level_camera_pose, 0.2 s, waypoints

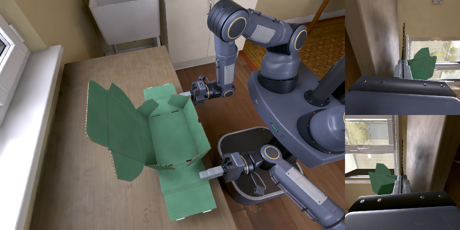R -12 566 501, -97 0 -23, -2 100 9, 2. L 69 566 171, -97 0 -25, -3 -99 10, 2. Base. Camera 612, -4 81 59, 100 5 0
R497641375403500477498600509002 L517642293403500475497401510002 B500500500

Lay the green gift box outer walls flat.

R497641375403501476502600495003 L517640293403500475501400496003 B499500500
